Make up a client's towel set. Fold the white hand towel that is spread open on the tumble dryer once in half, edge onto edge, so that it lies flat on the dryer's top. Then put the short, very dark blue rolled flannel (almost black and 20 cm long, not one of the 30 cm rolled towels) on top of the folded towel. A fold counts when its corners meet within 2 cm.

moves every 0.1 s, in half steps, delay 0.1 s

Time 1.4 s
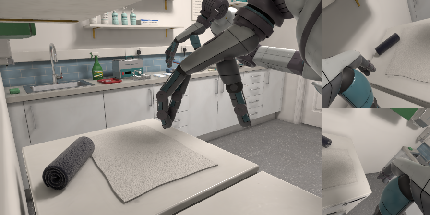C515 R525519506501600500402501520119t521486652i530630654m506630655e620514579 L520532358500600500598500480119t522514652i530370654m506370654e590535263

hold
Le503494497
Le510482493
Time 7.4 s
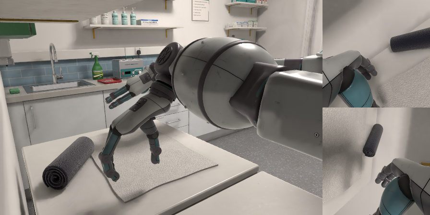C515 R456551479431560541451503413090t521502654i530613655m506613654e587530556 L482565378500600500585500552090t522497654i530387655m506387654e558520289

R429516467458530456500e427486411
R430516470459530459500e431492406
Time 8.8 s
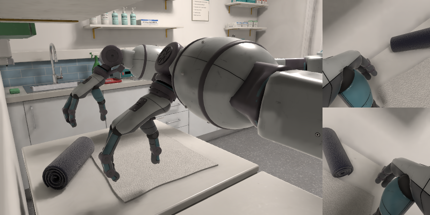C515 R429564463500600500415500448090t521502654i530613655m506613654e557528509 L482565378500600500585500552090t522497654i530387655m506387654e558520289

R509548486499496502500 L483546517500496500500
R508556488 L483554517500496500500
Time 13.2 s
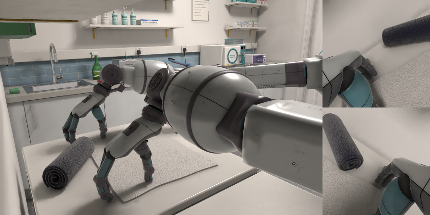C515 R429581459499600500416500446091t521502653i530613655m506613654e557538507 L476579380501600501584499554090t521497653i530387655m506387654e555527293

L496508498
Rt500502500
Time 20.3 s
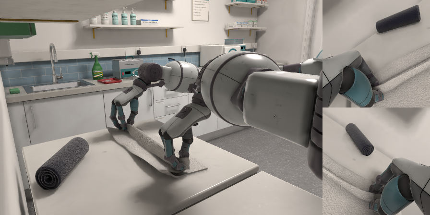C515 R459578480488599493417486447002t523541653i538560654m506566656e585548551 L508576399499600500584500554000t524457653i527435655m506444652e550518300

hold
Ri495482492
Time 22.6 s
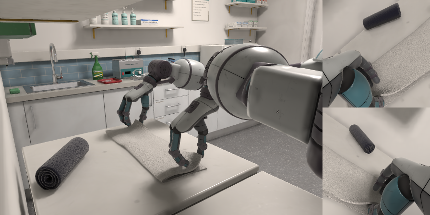C515 R470575487488599493417486446036t522530653i530586655m506587655e594548560 L519574406511599504591488540036t521470653i530414655m506414655e550518300

R505446503 L505446504
R502436501e493466501 L502440501
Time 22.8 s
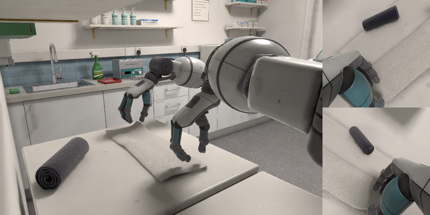C515 R471571487488599493417486446036t522530653i530586655m506587655e594547561 L520569406513599504591487539036t521470653i530414655m506414654e551515300

R500444500 L500444500
R500454500 L498456499
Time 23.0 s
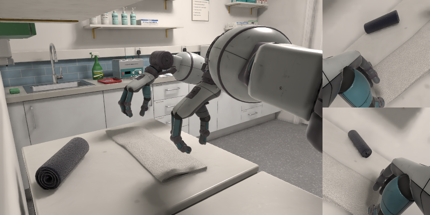C515 R471566488488599493417486446036t522530653i530586655m506587655e594543561 L520564407513599505591486539036t521470653i530414655m506414654e551512300

R500474500 L497474501
hold
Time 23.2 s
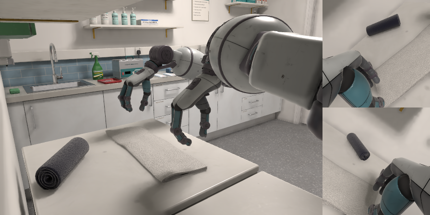C515 R472559488488599493417486446036t521530653i530586655m506587655e593541561 L520558406513599505591486539036t521470653i530414655m506414654e551510300

L500500500
hold
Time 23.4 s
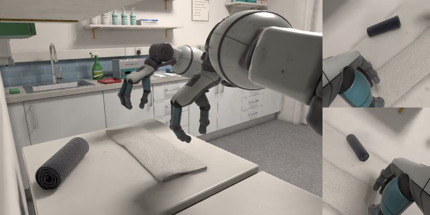C515 R471558488488599493417486446036t521530653i530586655m506587655e592540561 L520556406513599505591486539036t521470653i530414655m506414654e551509300

R497500497t500498500i500501500m500501500 Lt500501500i500499500m500499500
R489500477498506499500t500495500i500505500m500505500 Lt500505500i500495500m500495500
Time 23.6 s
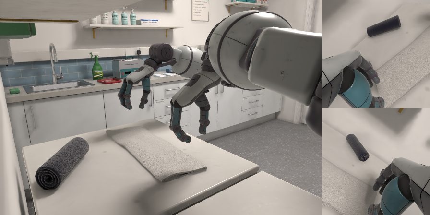C515 R471558488488599493417486446036t521530653i530586655m506587655e592540561 L520557406513599505591486539036t521470653i530414655m506414654e551509300

R474502452497512497500t500492500i500508500m500508500 Lt500508500i500492500m500492500
R460502429495518496500t500490500i500511500m500510500e452490456 Lt500511500i500489500m500489500
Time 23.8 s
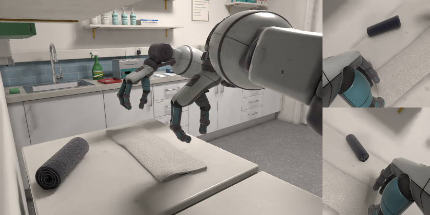C515 R471558487488599492416486447037t521529653i530587655m506587655e591540560 L520557406513599504591486539037t521471653i530413655m506413655e551509300

R453500416495520496500t500489500i500511500m500511500e444486445
R452500409495522496500t500488500i500511500m500511500e439488436
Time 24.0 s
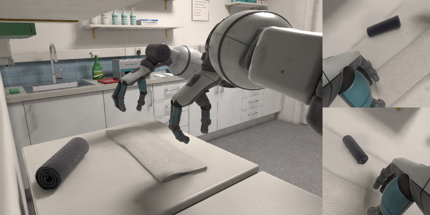C515 R466558479490599491412487453051t521523653i530594655m506594655e586540555 L520557407513599504591486539051t521478653i530406655m505406655e551509300

R451500407495524496500t500488500i500511500m500511500e440490430 Li500499500
R449502406494524495500t500488500i500511500m500511500e440488424
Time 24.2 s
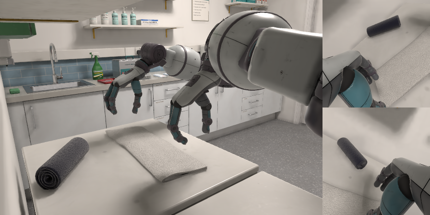C515 R461558469492599490409488461065t521516653i530601655m506601655e580538548 L520557407513599504591486539060t521482653i530402655m505402655e551510300

R446500407494524495500t500491500i500509500m500509500
R449500406495524496500
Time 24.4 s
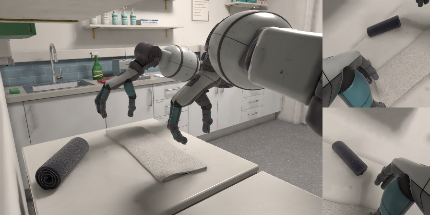C515 R456558459493599488405490469079t521508653i530608655m506608655e573537540 L520557406513599504591486539060t521482653i530402655m505402655e551509300

R449502406495524496500
R449500406495524497500e451484407
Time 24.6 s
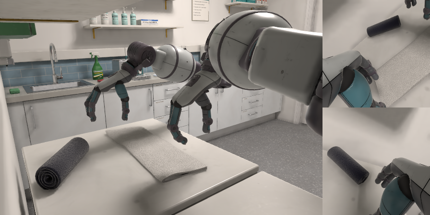C515 R451559449495599486403492478089t521504653i530613655m506613655e567536530 L520557406513599504591486539060t521482653i530402655m505402655e551509300

R449500406495524497500e453480401
R449500406495522496500e458478395
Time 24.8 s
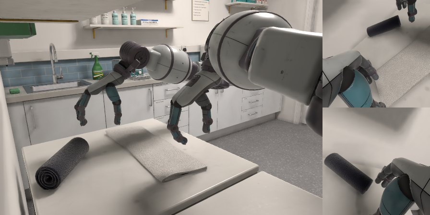C515 R446559441496599485401493484090t521503653i530613655m506613655e562534520 L520557406513599504591486539060t521482653i530402655m505402655e551509300

R449502406495522496500e462480387
R451500411495522497500e468480388
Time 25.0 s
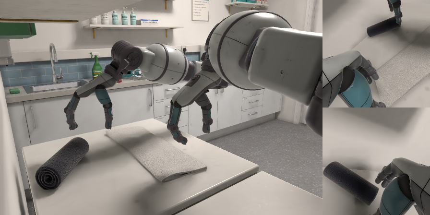C515 R440559429497598483400496495090t521503653i530613655m506613655e557532509 L520557406513599504591486539060t521482653i530402655m505402655e551509300

R455500417496522498500e475480387
R462500430496520498500e483478399
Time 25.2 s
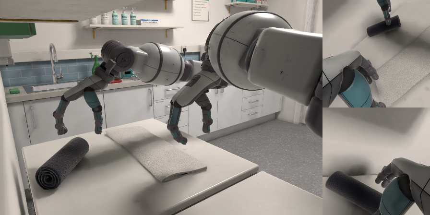C515 R435559419498598481400498503090t521503653i530613655m506613655e553530496 L520557406513599504591486539060t521482653i530402655m505402655e551509300

R471500444498514499500e488474417
R483500470499508502500e492482455
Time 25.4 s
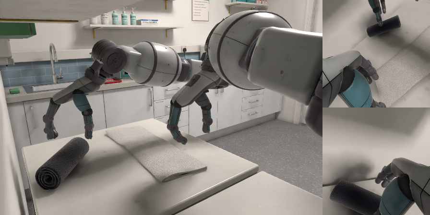C515 R430559411498598480400500510090t521503653i530613655m506613655e551527485 L520557406513599504591486539060t521482653i530402655m505402655e551509300

R493498490499504502500
hold
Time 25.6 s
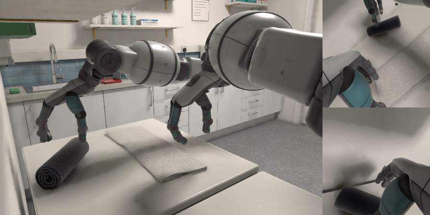C515 R429559407498598480401501512090t521503653i530613655m506613655e551525479 L520557406513599504591486539060t521482653i530402655m505402655e551509300

R499500502
R498504499
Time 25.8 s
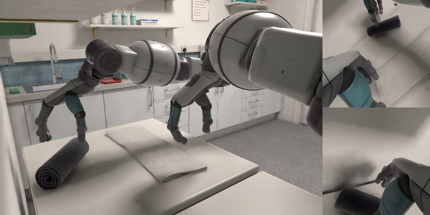C515 R428559407498598479401500514090t521503653i530613655m506613655e551525479 L520557406513599504591486539060t521482653i530402655m505402655e551509300

R497522501502496501500e501498507
R497544505502492501500e501496516
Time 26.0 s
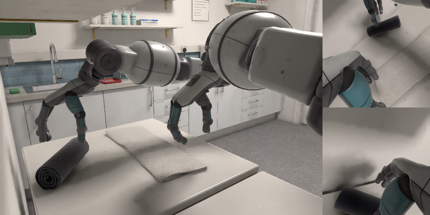C515 R428559407497598479401500514090t521503653i530613655m506613655e551525479 L520557406513599504591486539060t521482653i530402655m505402655e551509300

R496560509500492500500e502502519
R497564507e502516514
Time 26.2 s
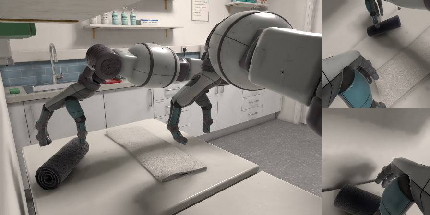C515 R428564407497598480401500511090t521503653i530613655m506613655e551525480 L520557406513599505591486539060t521482653i530402655m505402655e551509300

R499556502e501524507
R501542498e502522505
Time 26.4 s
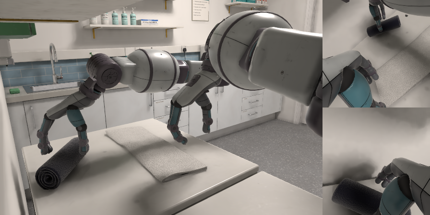C515 R428571408498598480400500509090t521503653i530613655m506613655e551526481 L520557406513599504591486539060t521482653i530402655m505402655e551510300

R500522500
R500508500
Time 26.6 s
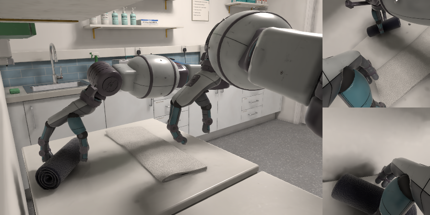C515 R428575408498598480400500509090t521503653i530613655m506613655e551528482 L520557406513599505591486539060t521482653i530402655m505402655e551510300

hold
hold
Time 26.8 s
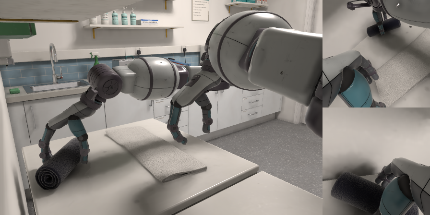C515 R428576408498598480400500509090t521503653i530613655m506613655e551529482 L520557406513599504591486539060t521482653i530402655m505402655e551510300

Rt500502500i500499500m500499500
Rt500505500i500496500m500495500
hold
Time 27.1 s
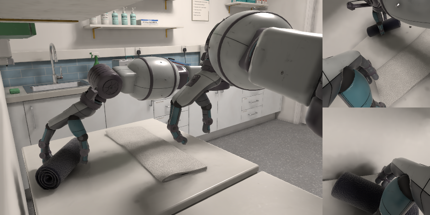C515 R428576408498598480400500509089t521504653i530613655m506613655e551529482 L520557406513599504591486539060t521482653i530402655m505402655e551510300

Rt500505500i500495500m500495500
Rt500504500i500495500m500495500
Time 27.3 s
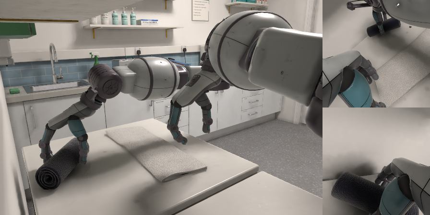C515 R428576408498598480400500509082t521507653i530610655m506609655e551529482 L520557406513599504591486539060t521482653i530402655m505402655e551510300

Rt500504500i500495500m500495500
Rt500504500i500495500m500495500
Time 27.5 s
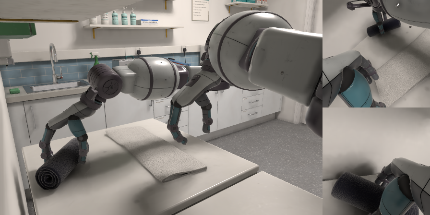C515 R428576408498598480400500509077t521509653i530607655m506606655e551529482 L520557406513599504591486539060t521482653i530402655m505402655e551510300

Rt500504500i500495500m500495500
Rt500504500i500495500m500495500
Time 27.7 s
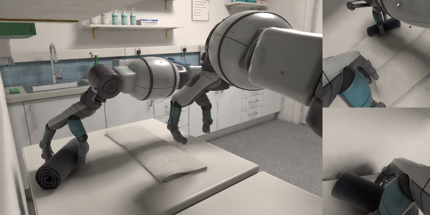C515 R428576408498598480400500509071t521512653i530604655m506603655e551529482 L520557406513599504591486539060t521482653i530402655m505402655e551510300

Rt500504500i500495500m500495500
Rt500504500i500495500m500499500
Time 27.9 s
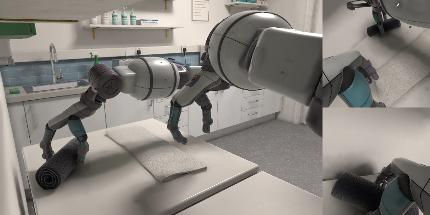C515 R428576408498598480400500509066t521514653i530600655m506600655e551529482 L520557406513599504591486539060t521482653i530402655m505402655e551510300

Rt500499500i500495500m500501500
Rt500503500i500499500m500498500
Rt500507499i500497499m500497499
Rt501512499i500495499m500495499
hold
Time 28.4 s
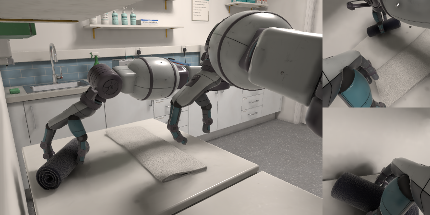C515 R428576408498598480400500509065t521514653i530598655m506599655e551529482 L520557406513599504591486539060t521482653i530402655m505402655e551510300

Rt500511499i500492499m500495499
Rm500494499
Ri500492500
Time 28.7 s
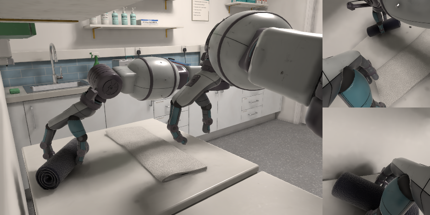C515 R428576408498598480400500509061t522517653i530598654m506598654e551529482 L520557406513599504591486539060t521482653i530402655m505402655e551510300

R502496501 L499498497
R506474505 L498492477501508503500
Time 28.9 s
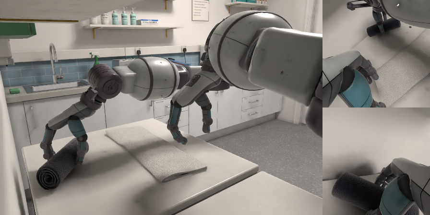C515 R428576408498598480400500509059t521517653i530596654m506597654e551529482 L520557406513599504591486539060t521482653i530402655m505402655e551510300

R514448509 L493482453501516503500
R534430518500494500500t501511499i500494499m500495499 L492476437501518503500e553498434
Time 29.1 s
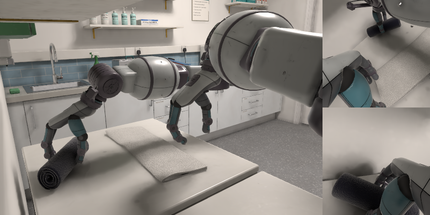C515 R428575408498598480400500509058t521518653i530595655m506596654e551528483 L520556405513599504592487537060t521482653i530402655m505402655e553510298

R552430526500486500500 L491474434501520503500
R568452543500478500500 L491476439500520504500
